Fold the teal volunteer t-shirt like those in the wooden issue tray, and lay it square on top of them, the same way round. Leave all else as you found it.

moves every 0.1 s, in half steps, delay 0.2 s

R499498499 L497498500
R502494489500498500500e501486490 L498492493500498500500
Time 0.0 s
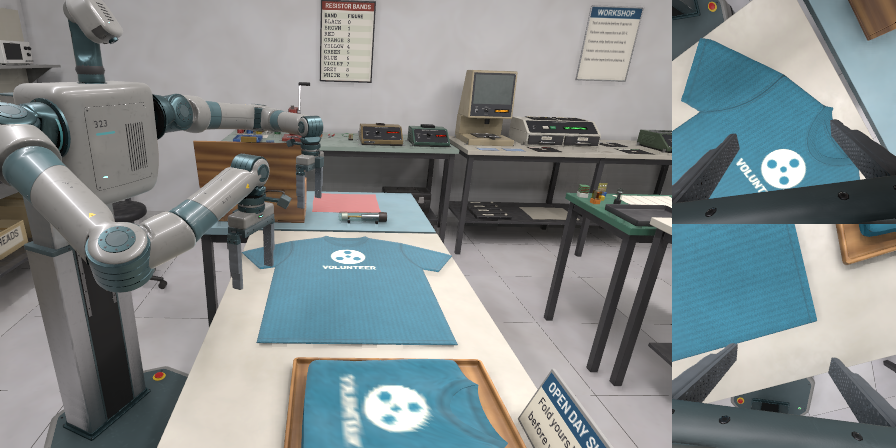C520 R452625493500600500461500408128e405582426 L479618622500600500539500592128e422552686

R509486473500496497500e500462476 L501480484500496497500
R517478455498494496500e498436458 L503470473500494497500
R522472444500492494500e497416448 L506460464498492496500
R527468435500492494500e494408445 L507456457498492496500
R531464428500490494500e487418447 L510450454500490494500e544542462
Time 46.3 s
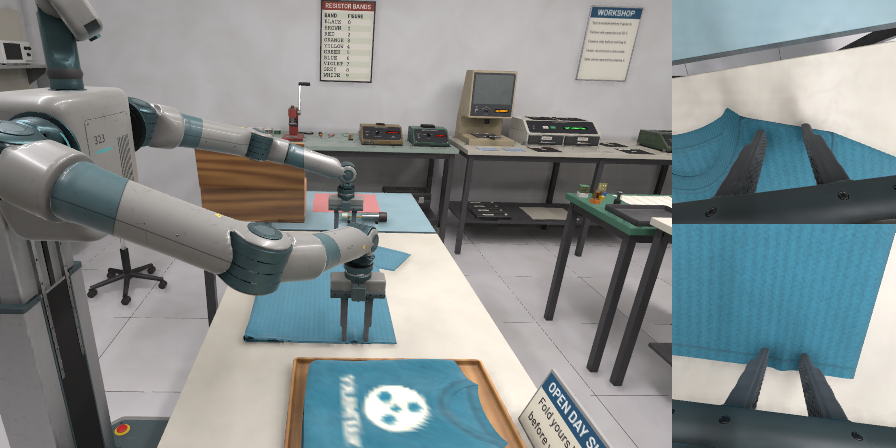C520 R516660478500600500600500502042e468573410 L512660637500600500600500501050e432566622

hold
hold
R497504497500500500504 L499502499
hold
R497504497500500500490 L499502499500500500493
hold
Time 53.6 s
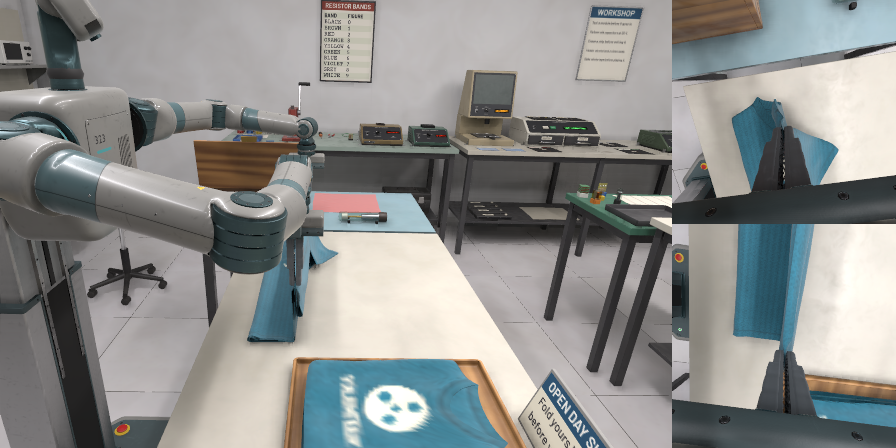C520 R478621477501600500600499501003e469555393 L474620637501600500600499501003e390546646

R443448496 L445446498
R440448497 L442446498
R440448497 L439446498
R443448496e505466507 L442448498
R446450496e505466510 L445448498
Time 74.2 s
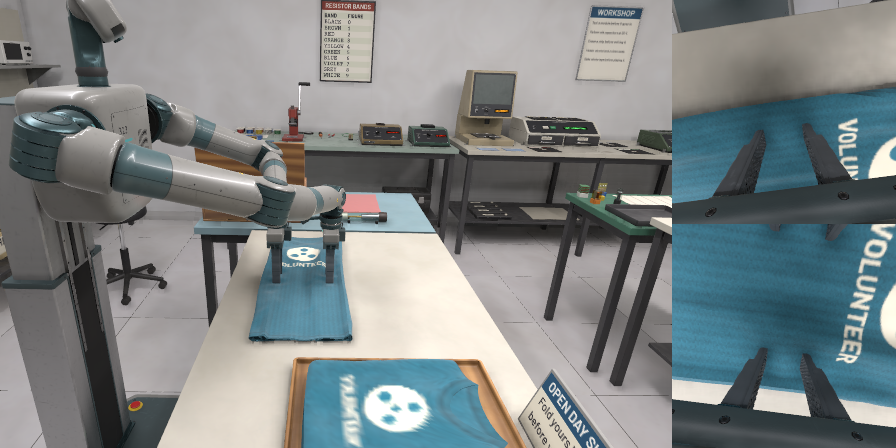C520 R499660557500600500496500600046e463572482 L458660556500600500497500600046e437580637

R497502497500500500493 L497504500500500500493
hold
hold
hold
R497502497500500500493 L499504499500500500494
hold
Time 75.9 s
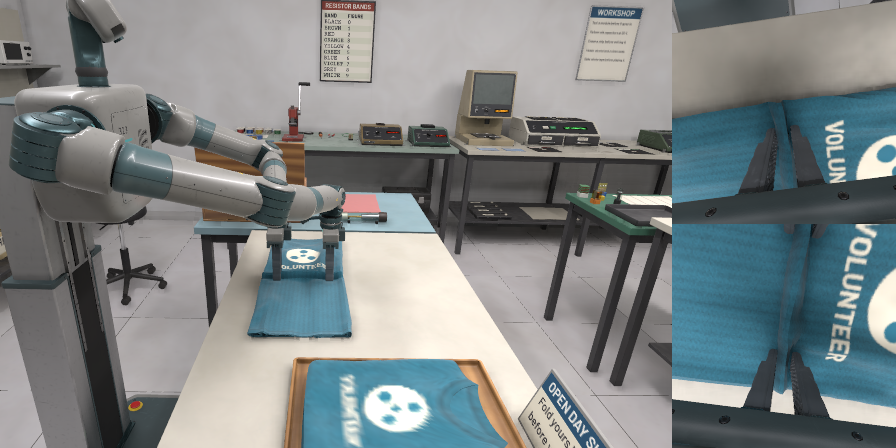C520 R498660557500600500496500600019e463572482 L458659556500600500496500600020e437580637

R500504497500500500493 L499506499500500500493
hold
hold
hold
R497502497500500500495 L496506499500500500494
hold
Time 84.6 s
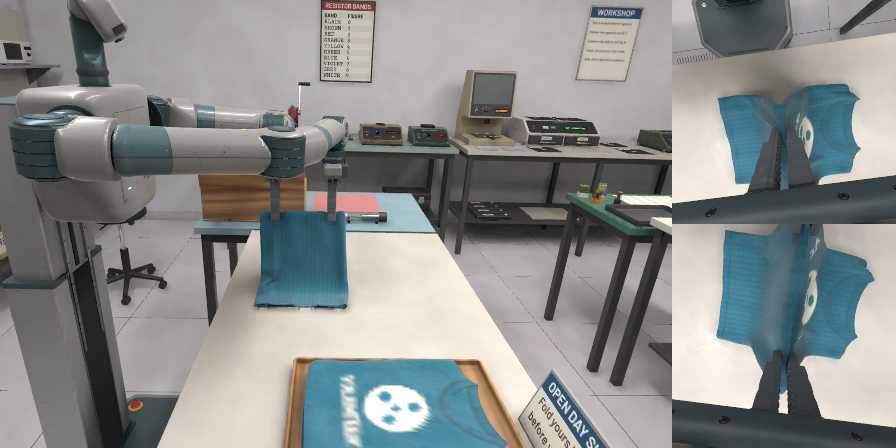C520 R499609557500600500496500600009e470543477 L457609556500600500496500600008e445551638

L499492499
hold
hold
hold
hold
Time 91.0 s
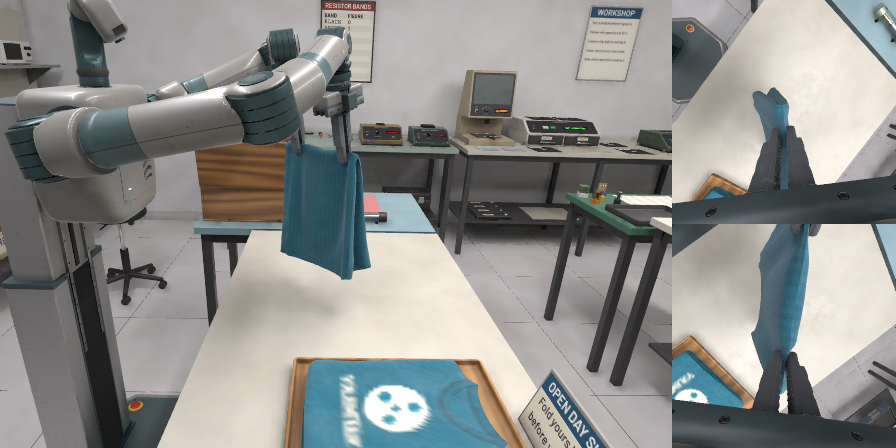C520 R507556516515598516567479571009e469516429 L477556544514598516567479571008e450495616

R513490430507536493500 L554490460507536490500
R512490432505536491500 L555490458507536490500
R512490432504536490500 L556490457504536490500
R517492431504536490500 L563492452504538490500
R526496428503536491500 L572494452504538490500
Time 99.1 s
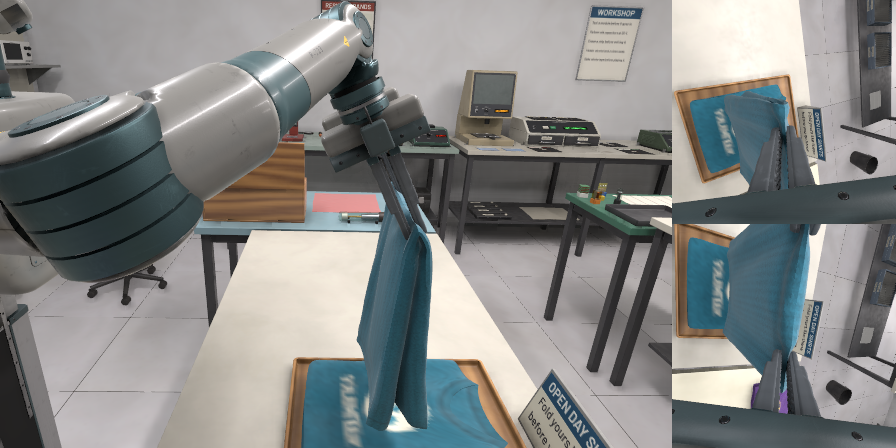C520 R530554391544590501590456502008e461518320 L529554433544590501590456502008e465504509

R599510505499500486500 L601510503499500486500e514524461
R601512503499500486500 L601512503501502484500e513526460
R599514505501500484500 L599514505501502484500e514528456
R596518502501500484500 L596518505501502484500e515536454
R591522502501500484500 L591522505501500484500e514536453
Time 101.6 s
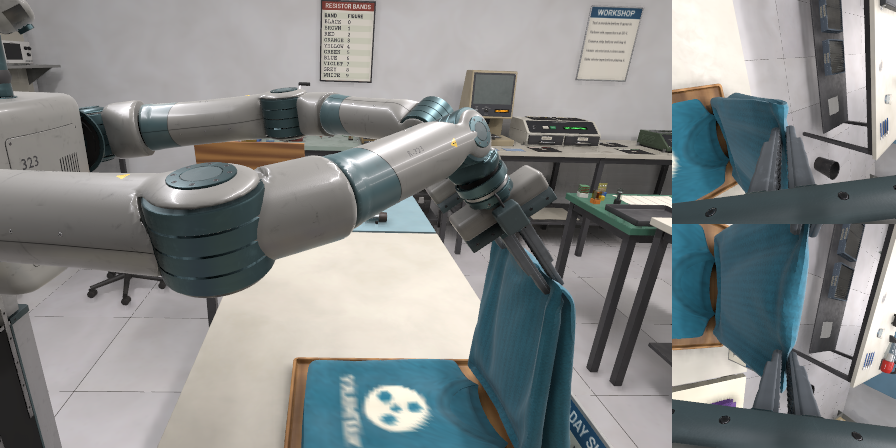C520 R581574393563578501578437502008e471532340 L580574434563578501578437502008e472524488

hold
hold
hold
hold
hold
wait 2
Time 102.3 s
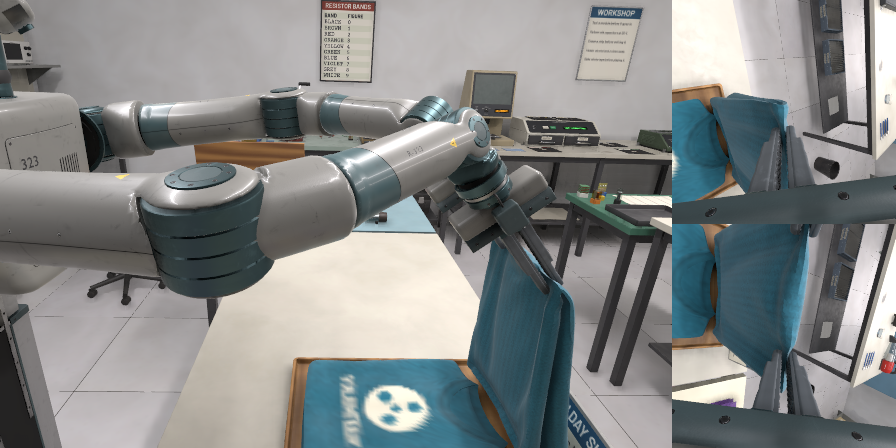C520 R581574393563578501578437502008e471532340 L580574434563578501578437502008e472524488

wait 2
R489504500 L487504502
R477512501 L476512502
R459516500 L460516502
R445518501 L443518502e500498538
R431520501 L429520500
R419528499 L418526500
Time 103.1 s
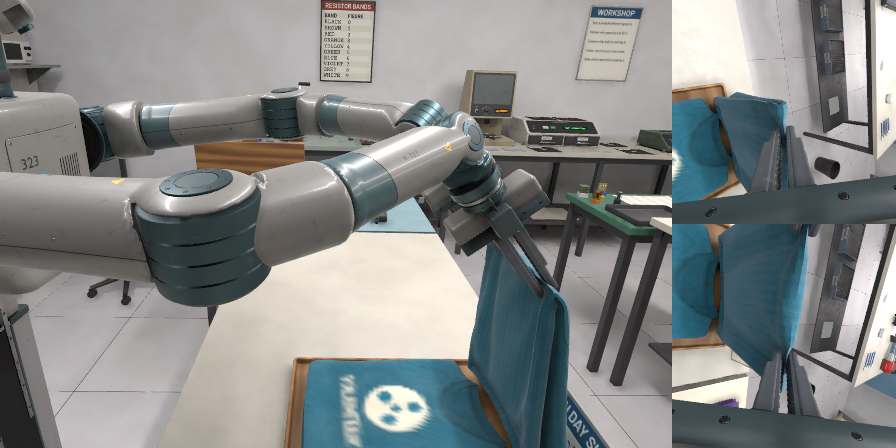C520 R579575392563578501578437502008e471534337 L578575434563578501578437502008e472525491

R411540499 L412540501500500500500
R408554499e478528444 L407554501
R404568498501500499500 L404570501
R400580500 L400580500500500497500
R395590498 L394592500
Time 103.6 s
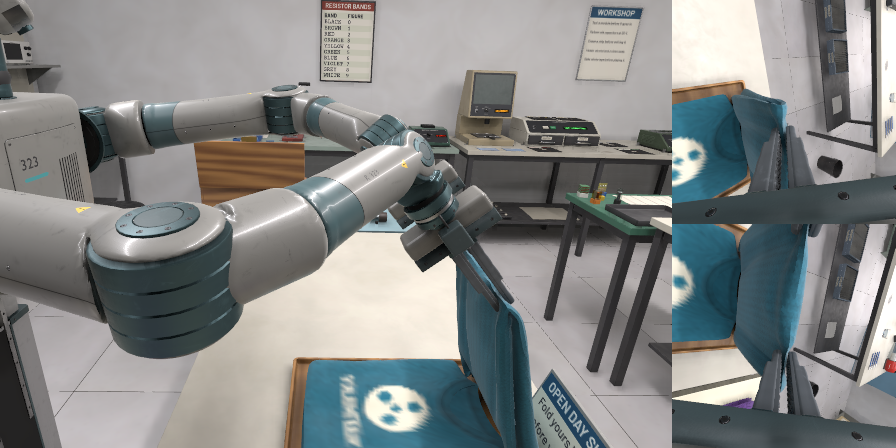C520 R561584392564577501577436502008e465539323 L560584433564577501577436502008e471526505

R398590498500500500500 L397592500e500544524
R426566500 L425566499
R459536500 L459536500
R483512501
hold
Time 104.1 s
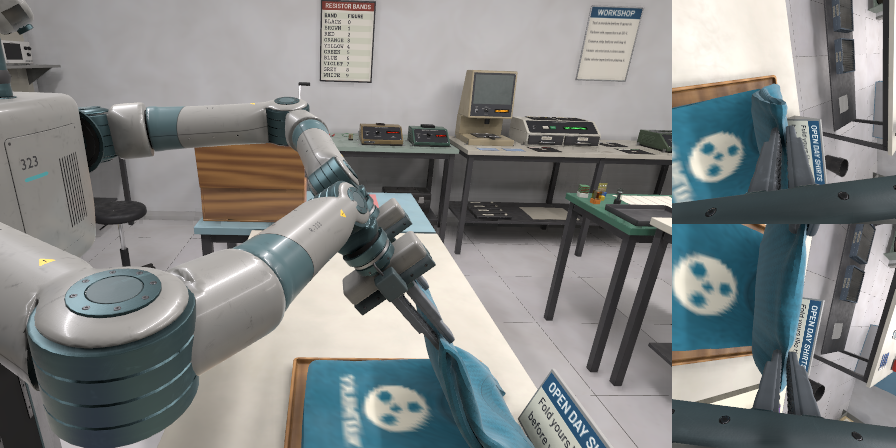C520 R542600392565576502576435502008e460548314 L541600433565576501576435502008e470532511

hold
hold
hold
hold
hold
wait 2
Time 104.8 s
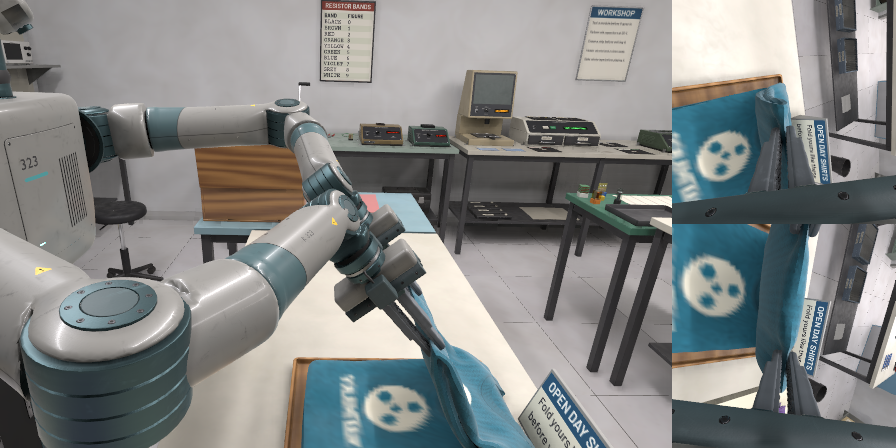C520 R541601391564577501577436502008e460549314 L540601433564577501577436502008e470533511

R475522501500500497500 L473522502500500497500
R450546500500500494500 L448546501500500494500
R428568499 L426568500
R419576499 L419574499
R416578499500500497500 L418578497500500497500
R416580499500500497500e478552482 L418580500501500496500e497556494
R418576500501500496500 L418578500501500496500e498558493
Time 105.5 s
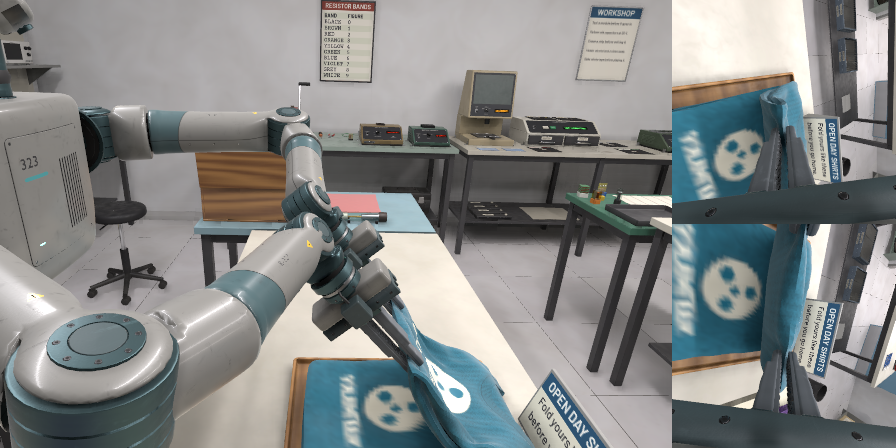C520 R532611391566575501575434502008e457555311 L531611433566575501575434502008e470539512

R418576500500500494500 L419574499500500494500e497560492
R421572500500500494500 L421572497500500494500e497560489
R424568500500500494500 L422570499501500493500
R429562500500500494500 L429562500501500493500
R435556500500500494500 L434556501
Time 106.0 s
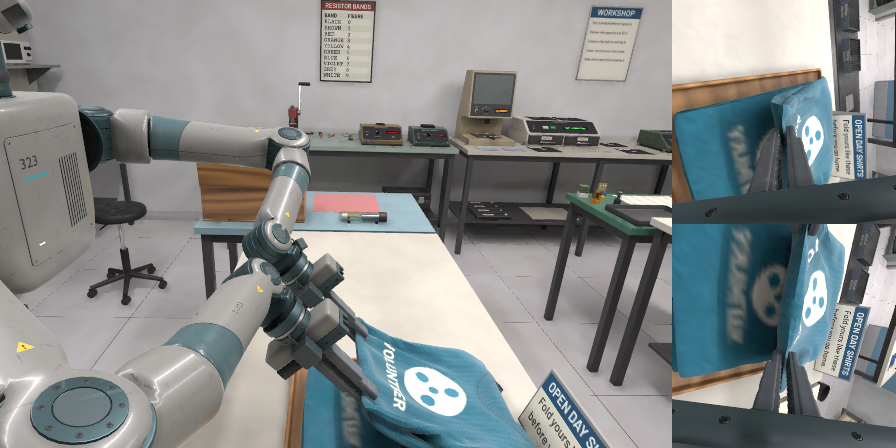C520 R516627391568573501573432502008e452566307 L515627432568573502573432502008e470551512

R441548499 L441548499
R445542501 L445542501500500497500
R453532500 L453532500
R460526502 L460526502
R473516500 L475516501
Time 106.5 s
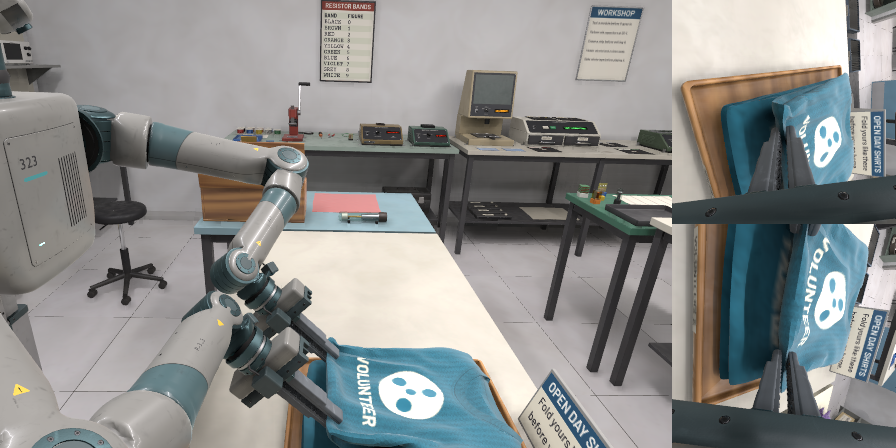C520 R503639390571571502571429502008e447577306 L501639432570571502571430502008e468562509

hold
hold
hold
hold
hold
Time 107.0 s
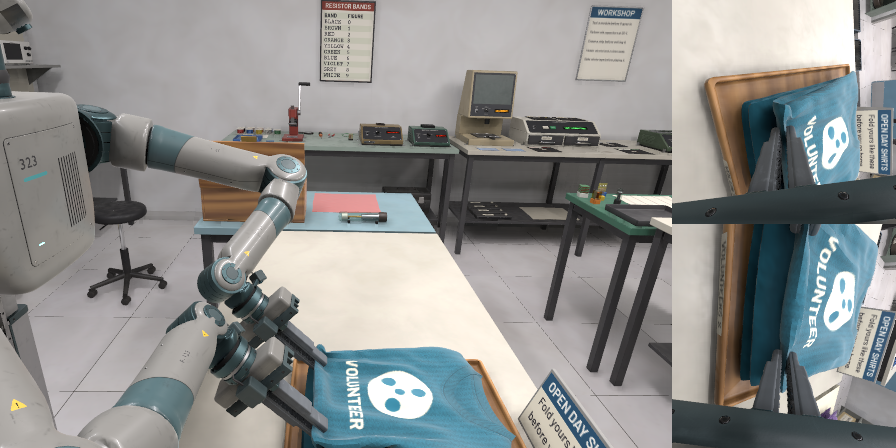C520 R498643390570571502571430502008e445580306 L497643432571571502571429502008e468566508

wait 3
R490504499500500497500 L493504499500500497500
R484508496501500496500 L486508495500500494500e499512486
R480512495500500494500 L480512495e499514483
R481510496500500494500 L479510497501500493500
R484508499 L484508499
R490504502500500497500
hold
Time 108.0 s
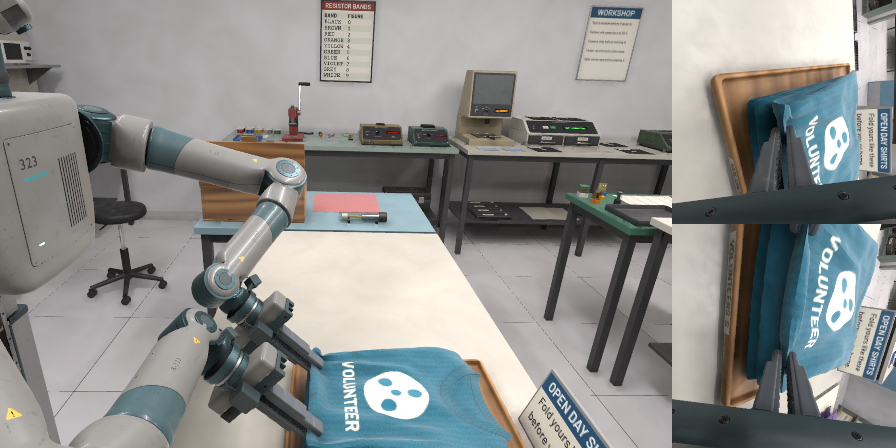C520 R495644389572569502569428502008e444582305 L494645431573569502569427502008e467568506

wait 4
R499498501
hold
hold
R499498501500500500516 L497498500499500501516
hold
hold
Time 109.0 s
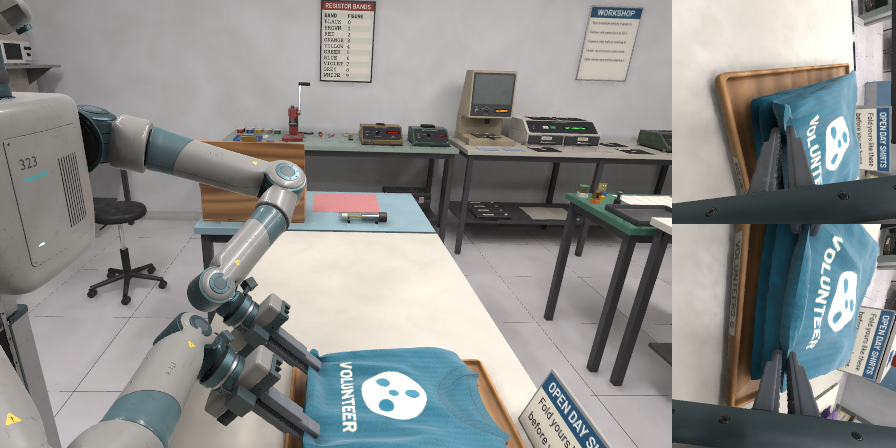C520 R494645389573568502568427502008e443583305 L494645431573568502568427502008e467569505

hold
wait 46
R493496502 L493496502
R483492501 L483494503
R470488500e500496497 L470488503
R462482500500500503500 L463484501500500503500
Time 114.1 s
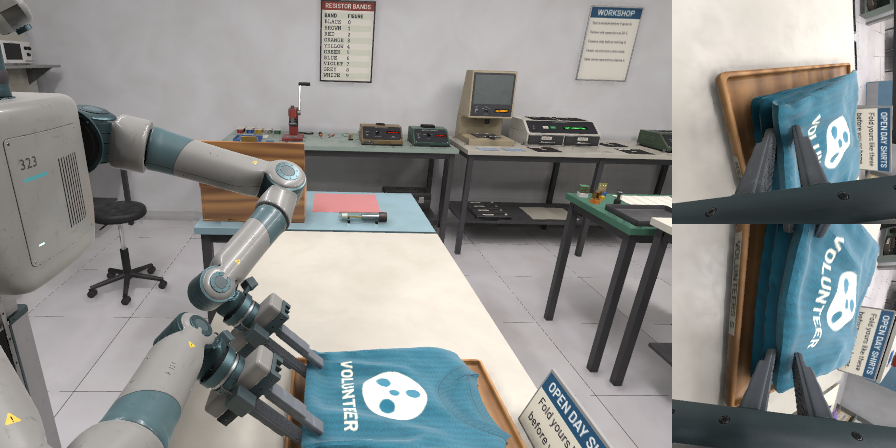C520 R494645389573568502568427502024e443583305 L493645431573568502568427502024e467569505

R458476502500500506504 L458476502500500506504
R456470500500500508500 L458470502500500508500
R459462497499500513517 L458460504500500511517
R464450494498500517500 L462450509501500517500
R471436490498500523525 L469438512500500524525e510442528
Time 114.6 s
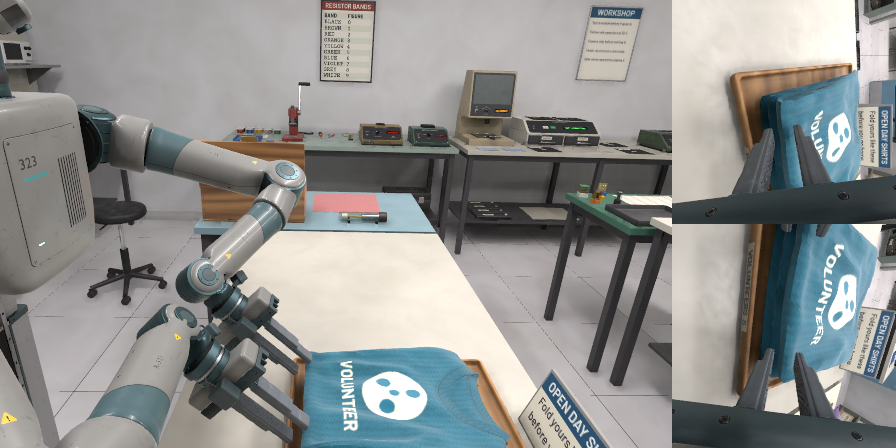C520 R487642389571570502570429502028e443582304 L486642431571570502570429502028e467569505

R480422484498500528500 L480422519500500530500
R492408479498500534524 L491408524500500533524
R506398473499500537500 L504398531498500534500
R519392468499500537520e510384468 L516392536499500537520
R528390464499500537500 L528390540499500537500
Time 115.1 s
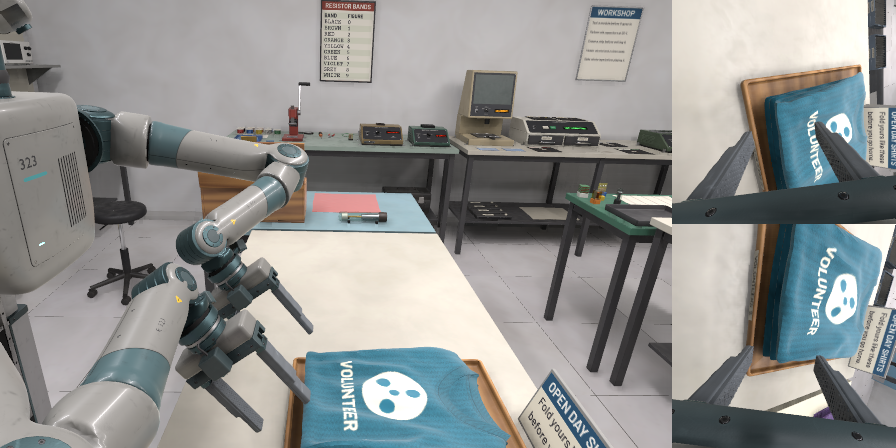C520 R482629386559581501581441502095e446571301 L481629433558581502581442502095e469557510

R535390465500500535513 L536392541497500535513
R540392466501500534500 L540396540498500534500
R541402470500500530500 L540404534498500528500
R539416476500502524500 L538416527500500524500
R529438483499502518500 L529438519498500517500
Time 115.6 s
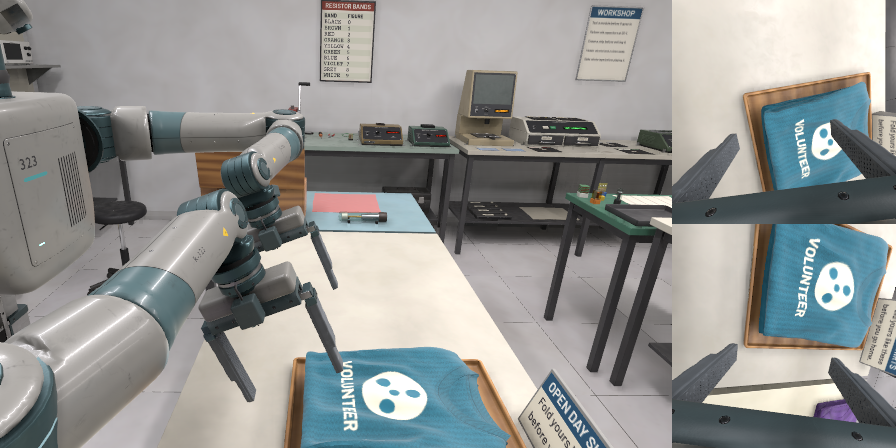C520 R489607379536593501593464503128e447549296 L487607441536593501593464502128e466538525

R517464491 L516464512499500510500
hold
R500494500500500500500 L500494503
hold
hold
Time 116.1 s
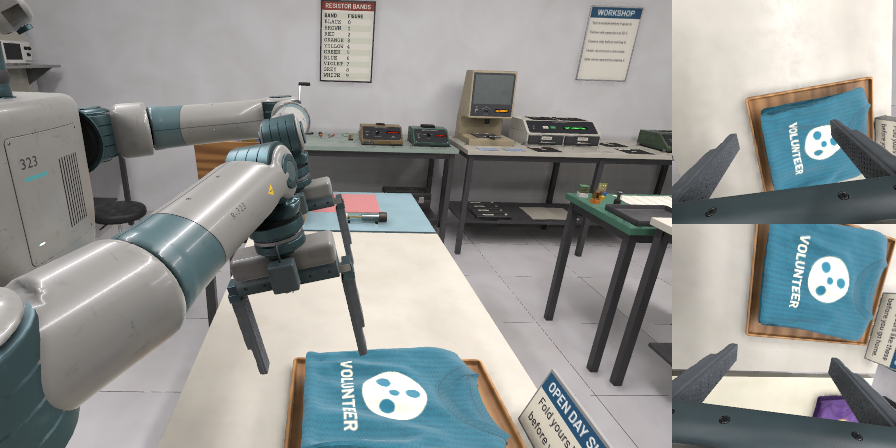C520 R495595375524597500597476502128e448541297 L493595445524597500597476502128e464531529

hold
hold
hold
hold
hold
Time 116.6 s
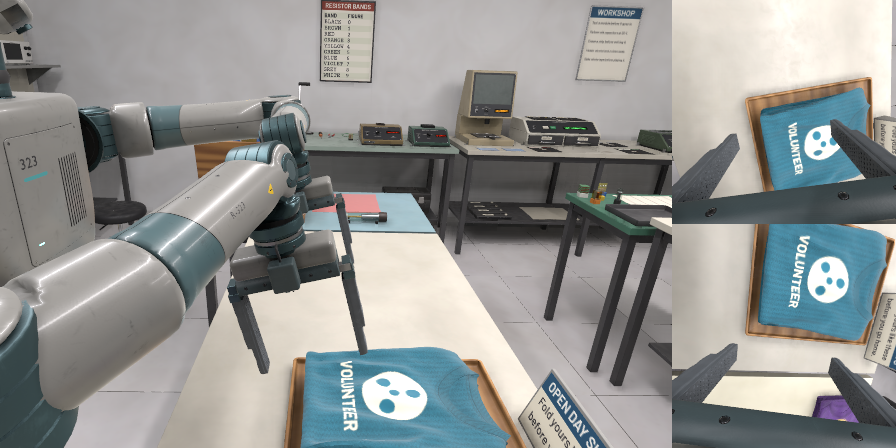C520 R495595375524597501597476502128e448541296 L493595445524597500597476503128e464531529

hold
hold
hold
hold
hold
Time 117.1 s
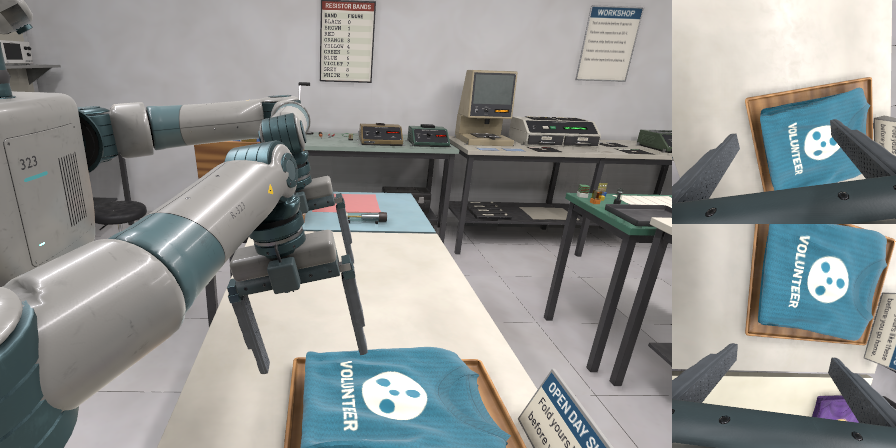C520 R495595375524597501597476502128e448541296 L493595445524597500597476503128e464531529

done
